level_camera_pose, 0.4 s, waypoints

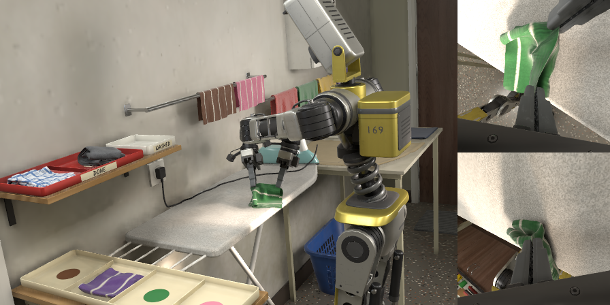R 33 576 1834, 1 79 -61, 23 59 77, 2. L 125 575 1799, -36 90 -24, 24 34 91, 2. Base. Camera 1513, -2 24 97, 99 10 0
R508644709501579439523559577002 L531644700464590476524534591002 B500500500

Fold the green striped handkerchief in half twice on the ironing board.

R509645709498574433522565572000 L532645700461588472525539589000
